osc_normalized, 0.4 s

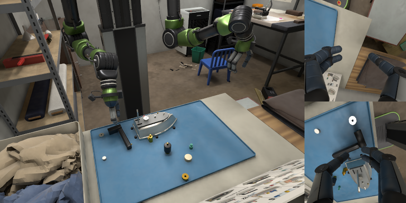R 360 -174 907, -2 1 -100, -98 22 2, 29, tips 0 -23 145, 12 23 146, -12 23 146. L 380 421 1019, 0 0 -100, -20 98 0, 60, tips 0 39 137, 12 -38 138, -12 -38 138. Base. Camera 975 -220 1419, -76 27 -59, 36 93 -4

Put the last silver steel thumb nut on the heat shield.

[-0.052, -0.345, -0.288, -0.004, 0.003, -0.032, 0.53, 0.000, 0.000, 0.000, 0.000, 0.000, 0.000, 0.000, 0.000, 0.000, 0.000, 0.000, 0.000, 0.000, 0.000, 0.000, 0.05, 0.000, 0.000, 0.000, 0.000, 0.000, 0.000, 0.000, 0.000, 0.000, 0.000, 0.000, 0.000]
